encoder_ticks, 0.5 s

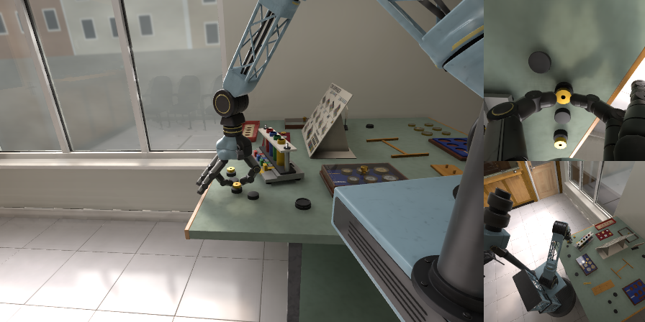R joints -26 42 13 106 -16 34 -46, 583 379 27, 0 0 -100, -8 100 0, 21, tips 0 -25 158, 30 120 161, 0 20 159, -30 121 160. Torso joints 528. Base. Camera -233 431 441, 92 -9 -38, -11 -99 -5
1753,2521,2196,3258,1870,2431,1528,21,0,-25,158,30,120,161,0,20,159,-30,121,160,528,0,0,2048

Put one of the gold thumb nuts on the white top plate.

1758,2505,2203,3260,1873,2445,1524,6,0,-20,156,30,108,170,0,11,156,-30,113,167,528,0,0,2048
